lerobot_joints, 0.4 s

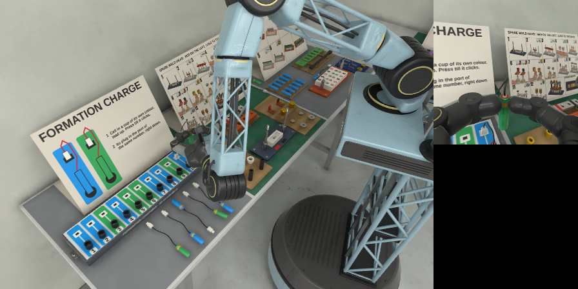R joints -25 60 33 112 -97 108 -109, 614 273 209, 71 -69 -16, -69 -72 8, 6, tips 0 -17 158, 30 101 174, 0 13 160, -30 111 168. Torso joints 580. Base. Camera 245 956 915, 27 -66 -70, -92 -38 1
{"j1.pos": -25.0, "j2.pos": 59.6, "j3.pos": 33.5, "j4.pos": 112.2, "j5.pos": -96.7, "j6.pos": 107.9, "j7.pos": -109.3, "grip.pos": 4, "thumb_x.pos": 0.0, "thumb_y.pos": -16.9, "thumb_z.pos": 157.9, "index_x.pos": 30.3, "index_y.pos": 100.6, "index_z.pos": 173.7, "middle_x.pos": 0.0, "middle_y.pos": 12.5, "middle_z.pos": 160.2, "ring_x.pos": -30.3, "ring_y.pos": 111.2, "ring_z.pos": 168.1, "t1.pos": 580.2, "forward.pos": 0.0, "left.pos": 0.0, "turn_left.pos": 0.0}

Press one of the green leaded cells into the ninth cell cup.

{"j1.pos": -32.3, "j2.pos": 69.1, "j3.pos": 25.5, "j4.pos": 104.3, "j5.pos": -104.1, "j6.pos": 110.9, "j7.pos": -103.8, "grip.pos": 0, "thumb_x.pos": 0.0, "thumb_y.pos": -14.2, "thumb_z.pos": 156.7, "index_x.pos": 30.3, "index_y.pos": 100.3, "index_z.pos": 173.8, "middle_x.pos": 0.0, "middle_y.pos": 7.8, "middle_z.pos": 158.0, "ring_x.pos": -30.3, "ring_y.pos": 111.4, "ring_z.pos": 168.0, "t1.pos": 578.8, "forward.pos": 0.0, "left.pos": 0.0, "turn_left.pos": 0.0}
